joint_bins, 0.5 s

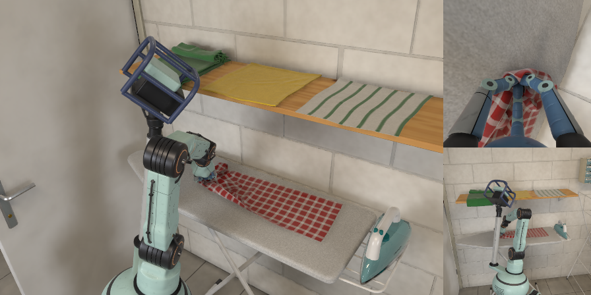R joints -63 -13 130 11 31 10, 142 377 911, -5 51 -86, 75 58 31, 2, tips 0 -4 146, 4 9 147, -10 7 140. Torso joints 72. Camera 116 -1027 1866, 7 86 -50, 99 -12 -7

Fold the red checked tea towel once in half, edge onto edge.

128 127 130 130 128 127 62 128 128 128 128 128 128 128 128 128 128
